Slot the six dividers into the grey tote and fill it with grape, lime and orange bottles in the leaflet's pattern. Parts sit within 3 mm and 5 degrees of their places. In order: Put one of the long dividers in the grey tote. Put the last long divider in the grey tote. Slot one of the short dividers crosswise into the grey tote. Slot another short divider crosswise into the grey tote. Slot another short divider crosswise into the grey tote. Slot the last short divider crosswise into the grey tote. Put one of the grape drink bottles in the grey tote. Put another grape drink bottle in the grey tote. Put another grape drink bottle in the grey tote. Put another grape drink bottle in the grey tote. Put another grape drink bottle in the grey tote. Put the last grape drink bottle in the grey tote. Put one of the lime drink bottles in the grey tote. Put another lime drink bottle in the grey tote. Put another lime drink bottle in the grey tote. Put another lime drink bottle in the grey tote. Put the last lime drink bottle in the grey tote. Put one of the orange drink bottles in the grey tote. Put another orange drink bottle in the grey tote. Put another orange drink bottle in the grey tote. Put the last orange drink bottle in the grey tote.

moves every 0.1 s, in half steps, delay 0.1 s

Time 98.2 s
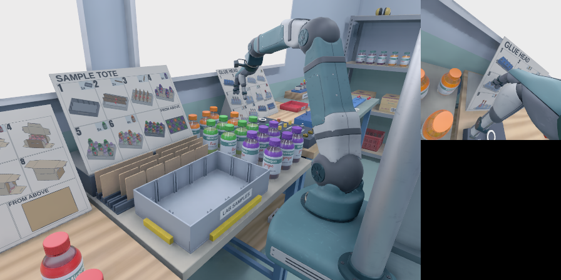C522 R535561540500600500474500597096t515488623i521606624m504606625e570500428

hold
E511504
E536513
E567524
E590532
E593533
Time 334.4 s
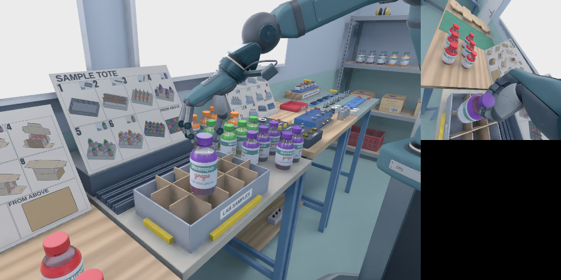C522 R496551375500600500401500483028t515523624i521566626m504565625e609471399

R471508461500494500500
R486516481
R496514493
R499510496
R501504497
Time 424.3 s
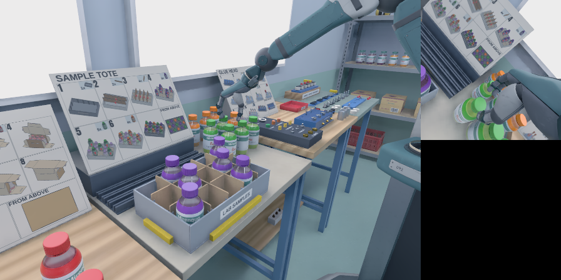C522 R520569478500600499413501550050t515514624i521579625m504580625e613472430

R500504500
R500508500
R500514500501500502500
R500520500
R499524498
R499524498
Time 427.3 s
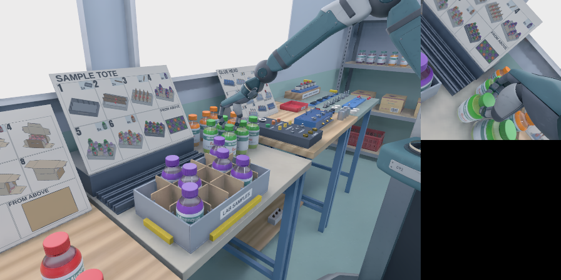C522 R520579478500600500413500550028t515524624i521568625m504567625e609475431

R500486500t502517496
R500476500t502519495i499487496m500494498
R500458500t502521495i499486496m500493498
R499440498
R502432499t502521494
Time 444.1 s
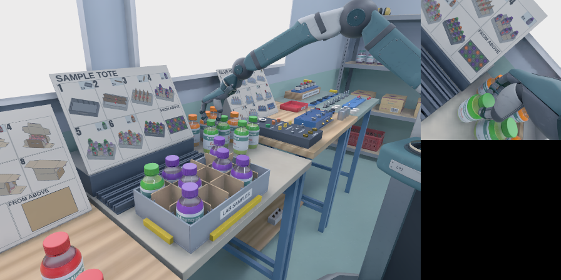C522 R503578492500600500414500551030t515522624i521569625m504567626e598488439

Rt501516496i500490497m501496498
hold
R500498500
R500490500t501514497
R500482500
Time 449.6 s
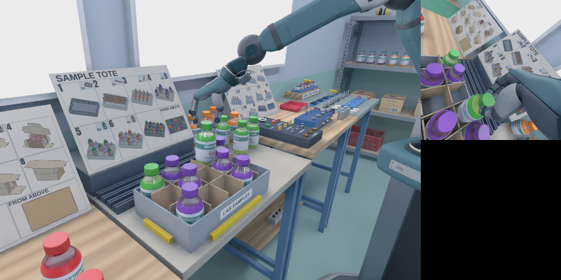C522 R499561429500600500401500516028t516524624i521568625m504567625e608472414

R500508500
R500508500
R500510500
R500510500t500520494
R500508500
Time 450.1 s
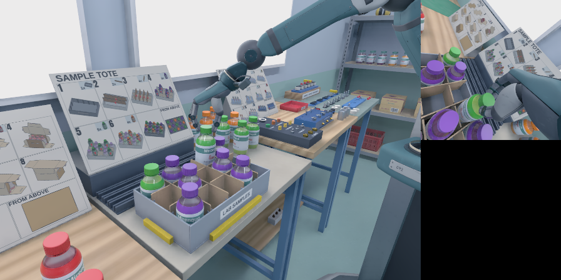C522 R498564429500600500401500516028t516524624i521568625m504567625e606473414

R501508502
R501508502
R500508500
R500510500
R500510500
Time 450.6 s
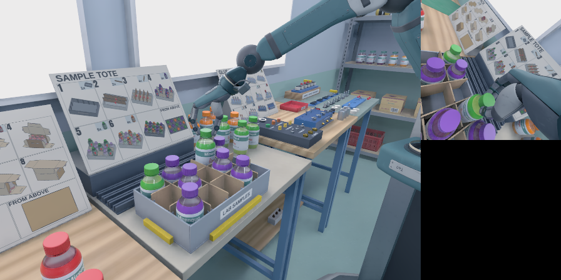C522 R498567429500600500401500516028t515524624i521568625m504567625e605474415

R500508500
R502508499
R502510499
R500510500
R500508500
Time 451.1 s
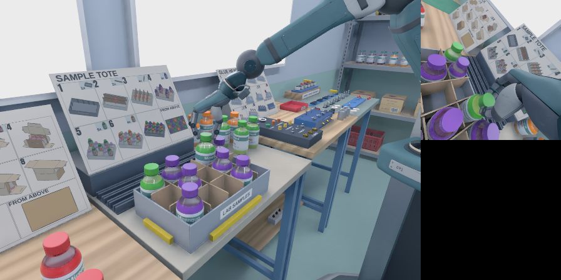C522 R498570429500600500401499516028t515524624i521568625m504567625e604475415

R501508502
R501510502
R500510500
R502510499
R502508499t502520495m500493497
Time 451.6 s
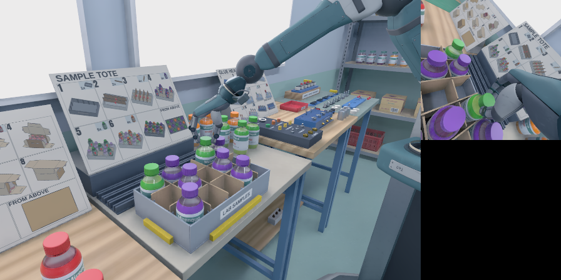C522 R498573429500600500401500516028t515524624i521568625m504567625e603476415

R500508500
R498508501
R500508500
R500506500
R500504500
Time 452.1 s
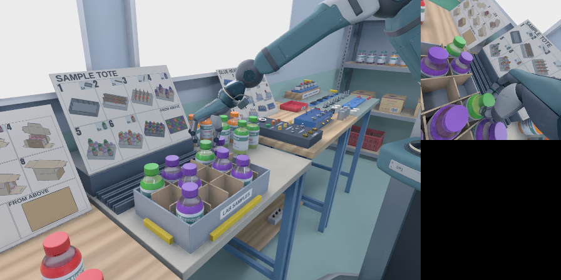C522 R498576429500600500401500516028t515524624i520568625m503567625e601477415

R501504502
R503504501
R502504499
R500506500
R500498500
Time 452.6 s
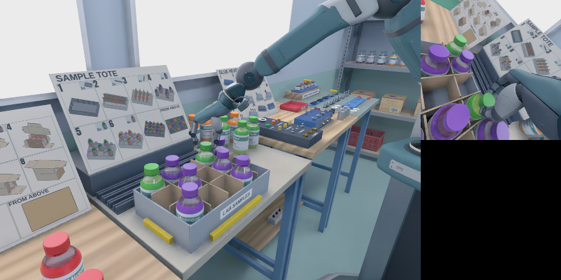C522 R499577429499600500401499516028t515524624i520568625m503567625e601477415

hold
hold
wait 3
Rt503519495
R501500502t501509498i500493499m500497499
Rt499500500i500501500m500501500
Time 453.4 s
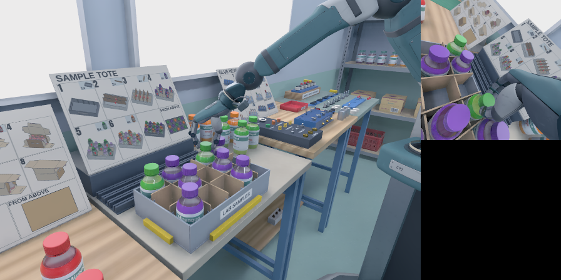C522 R498577429500600500401500516028t515524624i520568625m503567625e601477415

Rt499498500i500502500m500502500
Rt500496500i500504500m500504500
Rt500490500i500510500m500512500
Ri500511500
Rt500495500i500506500m501506500
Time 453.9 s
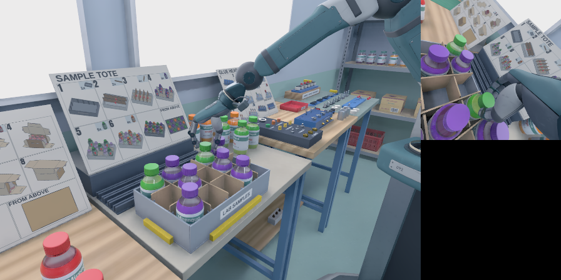C522 R499577429500600500401499516040t515519624i521574626m503573625e601477415

Ri500501500
hold
Rt500501500
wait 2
R500496500
R500490500
R500482500
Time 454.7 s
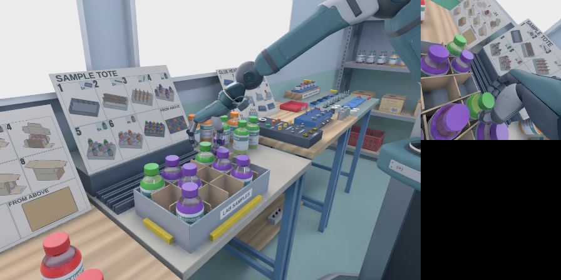C522 R499577429499600500401499516050t515514624i521580626m504579625e601477415

R500472500
R500462500
R501454502500502500500
R508450512500504500500
R517454528500506500500
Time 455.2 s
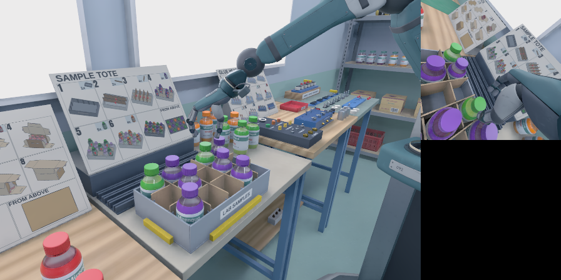C522 R499567429499600500401499517050t515514624i521580626m504579625e605474415

R531470551500510500500
R541488571499514498500
R544498578499516498500
R546500580500518500500
R547502582500518500500
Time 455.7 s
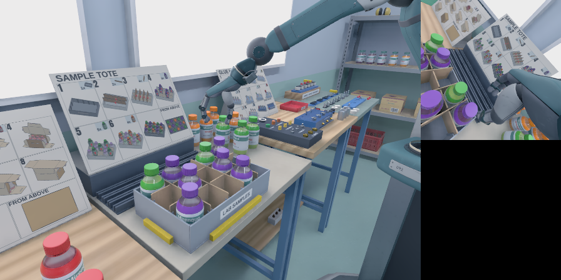C522 R508562445500600500404500529050t515514624i521580626m504579625e612470418

R547502584500518500500
R547502584502516499500
R547500584502516499500
R547500584500518500500
R547500584500518500500
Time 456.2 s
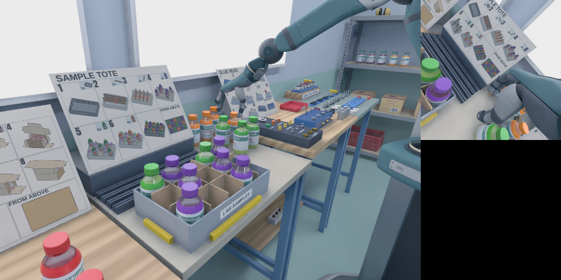C522 R520562467499600500410499544050t515514624i521580626m504579625e617468423

R547500584499518498500
R547500582499518498500
R545508576500516500500
R539516565502514499500
R526526542502508499500
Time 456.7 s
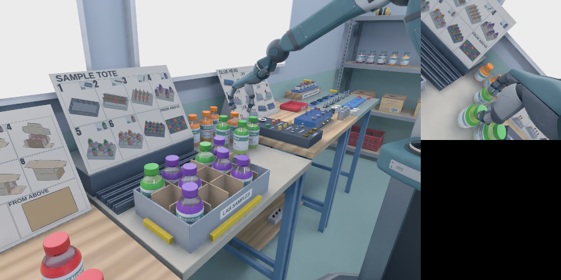C522 R531563488500600500419500558050t515514624i521580626m504579625e620468429

R510530520
R504526505
R503516501
R502508499
hold
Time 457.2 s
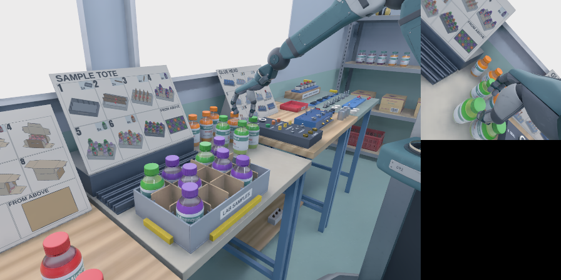C522 R534569492500600500420500560050t515514624i521580626m504579625e619470432

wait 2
R500502500
R500508500
R499516498
R501520497
R501522497
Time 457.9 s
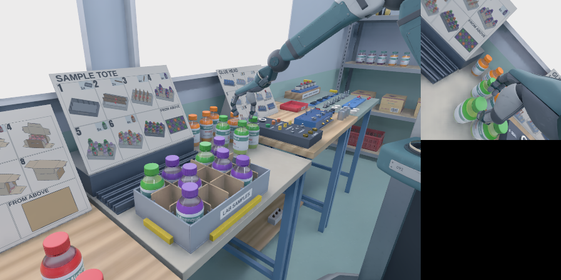C522 R534571492500600500420500560050t515514624i521580626m504579625e618471433

R500522500
R500522500
R500520500
R500514500
R499508498
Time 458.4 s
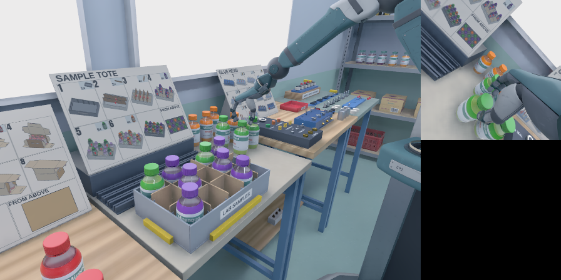C522 R534577491500600500420500560050t515514624i521580626m504579625e616472434

hold
R500500500
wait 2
Rt500505500i500495500m500495500
hold
Rt500505500i500494500m500495500
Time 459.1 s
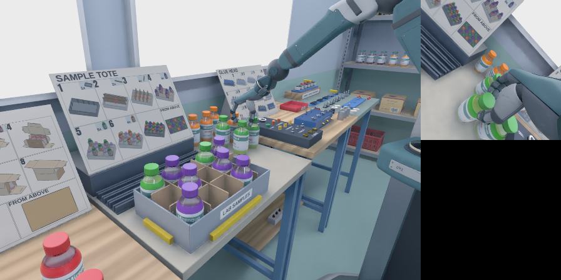C522 R534578491500600500420500560045t515517624i521577626m504576625e616473435

Rt500504500i500494500m500495500
Rt500504500i500494500m500495500
Rt500504500i500494500m500495500
Rt500504500i500499500m500495500
Rt500500499m500495500
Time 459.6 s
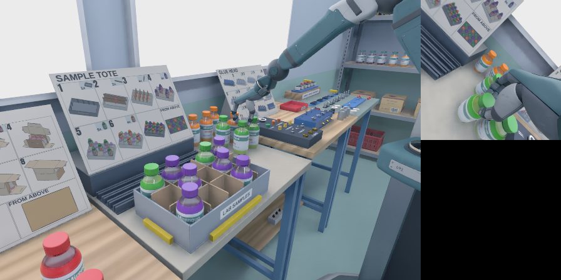C522 R534578491500600500420500560032t515522625i521570626m504569625e616473435

Rt500502500i500496499m500499500
Rt501509498i500491498m500498499
Rt501517496i500488497m500496498
hold
hold
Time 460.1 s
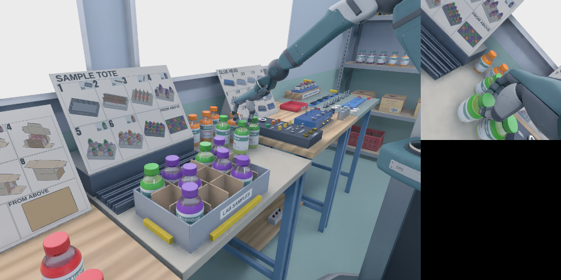C522 R534578491500600500420500560029t515524624i521568626m504567625e616473435

R500498500m500495498
R500494500i499489497
R500486500
R500474500t502516496i499488497
R500458500t502518495i500487496
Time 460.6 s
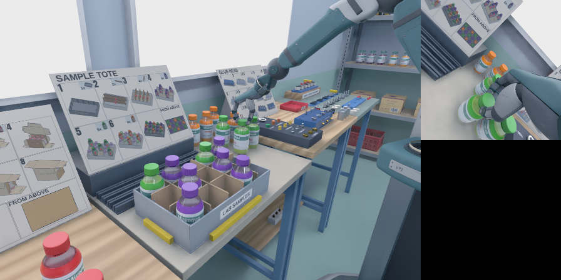C522 R534577491500600500420500560029t515524624i521568626m504567625e616472434

R500442500t502520495i500485496m501494498
R500434500t502521495
R502434499
R502436499
R500436500
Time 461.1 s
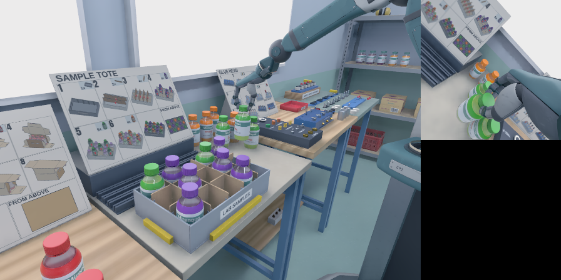C522 R534561491500600500420500560028t515524624i522568626m505567625e621468430

R498434494
R496432487500498500500
R492438475500496500500
R487442464500494500500
R480454450500490500500
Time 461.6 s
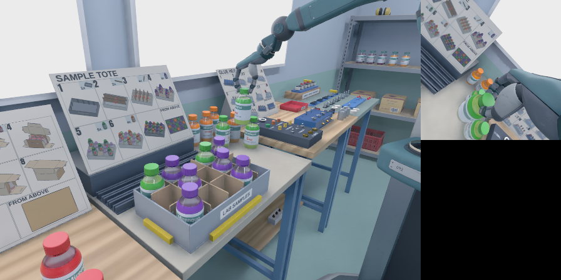C522 R533544488500600500419500558028t515524624i522568626m505567625e627465425

R474468437500486500500
R471482427500486500500
R470492424500484500500t503521494m500493498
R468496424500484500500
R467498422500484500500
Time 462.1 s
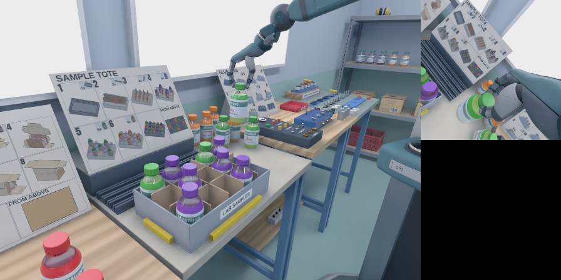C522 R526538470500600500412499547028t515524624i522568626m505567625e629463420

R466498420500484500500
R468496420500484500500
R468496420500484500500
R468498420500484500500
R468498420498484501500
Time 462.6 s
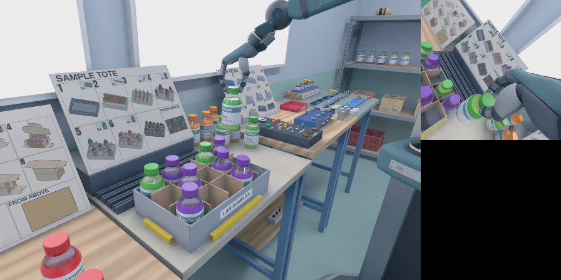C522 R518538449500600500405499532028t515524624i522568626m504567625e628463416

R468498420498484501500
R469498422500484500500
R468498420500484500500
R468498420500484500500
R468498420500484500500
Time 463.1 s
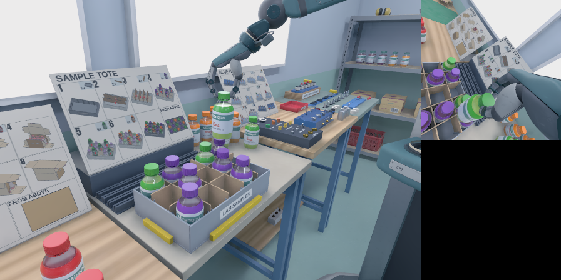C522 R510538429500600500402500518028t515524624i522568626m504567625e624464412

R468498420498484501500
R469500422498486501500
R471508429498488501500
R477518440500488500500
R485528459501492502500
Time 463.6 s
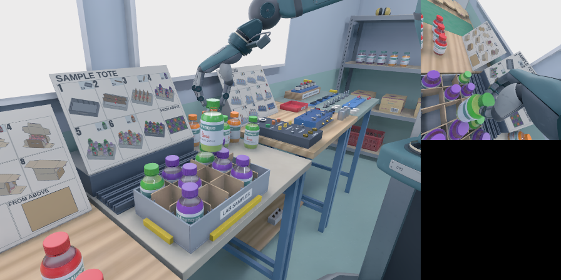C522 R502540409500600500400500504028t515524624i522568626m504567625e618466408

R492536475
R498536488498498501500
R500534494t504521494i498485495
R499534498500500500500
R500530500
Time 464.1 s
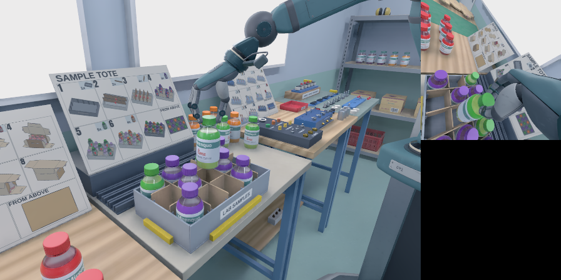C522 R500549404500600500400500501028t516524624i521568625m504566625e613468407

R500522500
R502514499
hold
hold
Rt501521494i500485496
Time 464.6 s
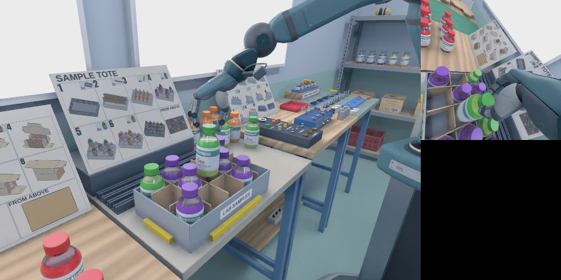C522 R500554404500600500400500501028t517524624i521568625m504566625e612469407

hold
R501498502
R501502504
R502506506
R501508504
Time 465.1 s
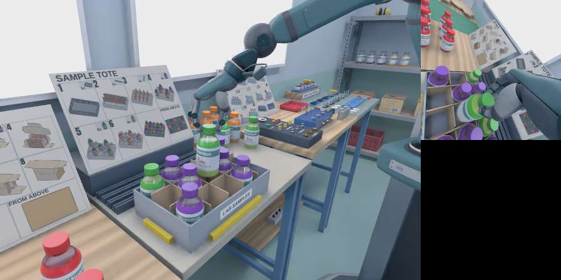C522 R501555405500600500400500501028t517524624i521568626m504566625e612469407

R501508502
R501508502
R501508502
R500508500t500521494
R500510500
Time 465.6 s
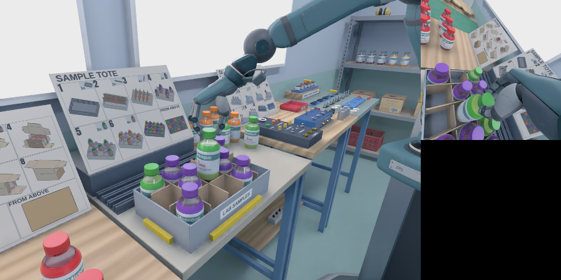C522 R501558406500600500400500502028t516524624i521568626m504566625e611470407

R500510500
R500508500
R500508500
R500510500
R500510500
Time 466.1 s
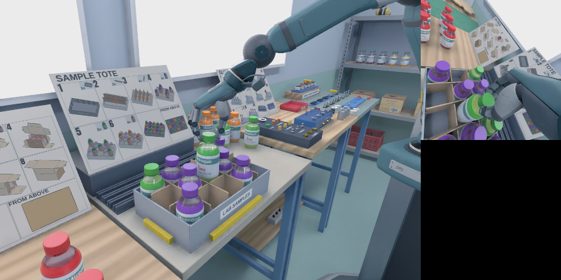C522 R500561405500600500400500502028t515524624i522568626m504567625e610471407

R500510500
R500508500
R500508500
R500508500
R500510500
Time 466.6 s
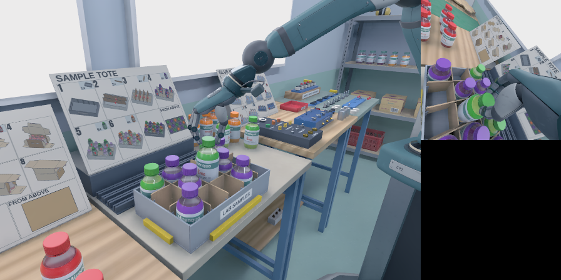C522 R500564405500600500400500502028t515524624i522568626m504567625e608471407

R502510499
R502510499
R500508500
R500508500
R500510500
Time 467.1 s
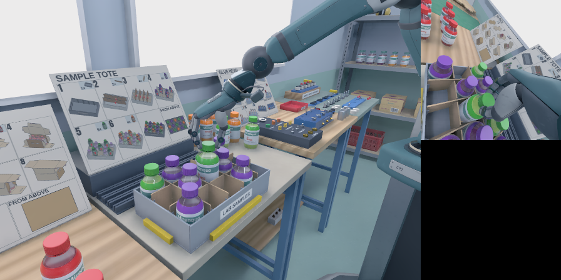C522 R500567405500600500400500501028t515524624i522568626m504567625e607472407

R500510500
R500510500
R501508502
R501508502
R500510500
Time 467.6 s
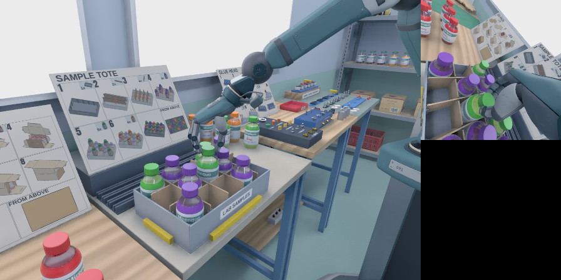C522 R500570405500600500400500502028t515524624i522568626m504567625e606473407

R502510499
R502510499
R500508500
R500508500
R500510500
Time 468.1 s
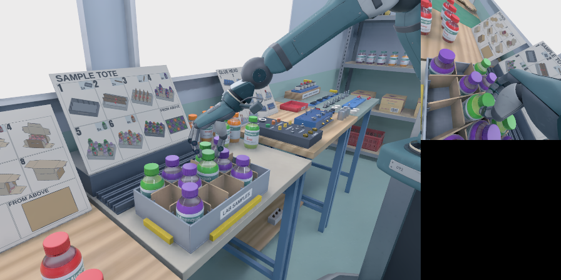C522 R500573405500600500400500502028t515524624i522568626m504567625e604474407

R500510500
R500508500
R500506500
R500506500
R500504500
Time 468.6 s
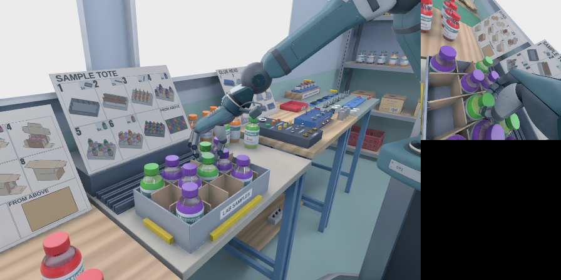C522 R500576405500600500400500501028t515524624i522568626m504567625e603475407

R500504500t503521494
R500504500
R502504499
R502506499
R500498500
hold
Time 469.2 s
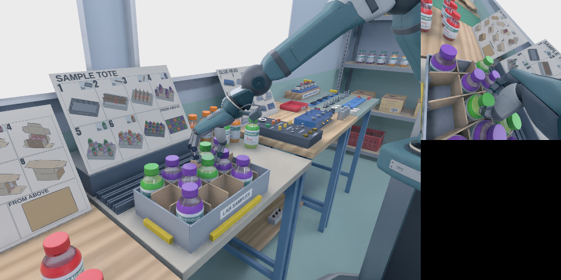C522 R500577405499600500400499501028t515524624i522568626m504567625e602475407

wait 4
R502500499t501516496i499488497m500495498
Rt500505499i499496499m500498499
Rt500499500i500501500m500501500
Rt500497500i500503500m500503500
Rt500496500i500505500m500505500
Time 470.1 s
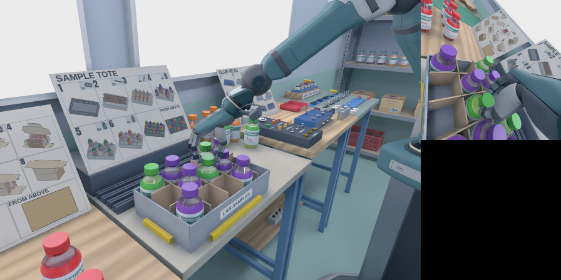C522 R500577405500600500400500501031t515522624i521569626m504568625e603475407

Rt500489500i500512500m500513500
Rt500493500i500509500m500510500
Ri500505500m500506500
Rm500501500
Ri500499500
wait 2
R500496500
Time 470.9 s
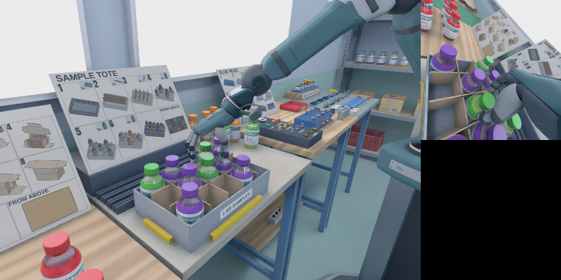C522 R500577405500600500400500501051t515514624i521579626m504580625e603475407

R501490502
R501480502
R500472500
R498462501
R499454503500502500500
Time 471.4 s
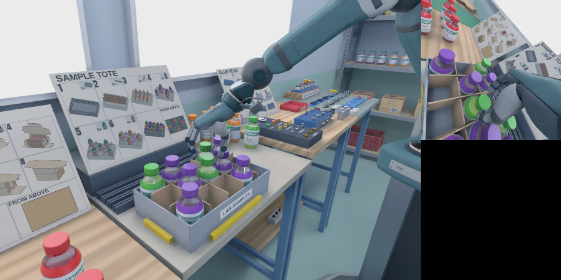C522 R500571405500600500400500501051t515514624i521579626m504580625e605473407

R503452516500504500500
R506454534500506500500
R510470560500512500500
R513488582500516500500
R514500592500516500500
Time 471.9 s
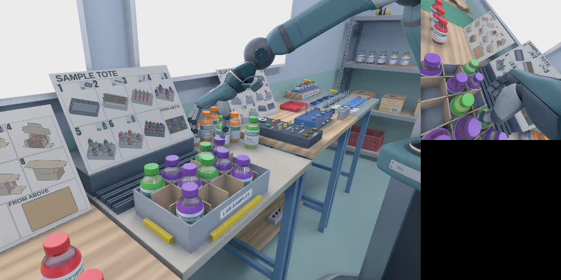C522 R502562415499600500400499509051t515514624i521579626m504580625e610470409

R515502594500518500500
R517500593500518500500
R518500595500516500500
R518500595502516499500
R516502596500518500500
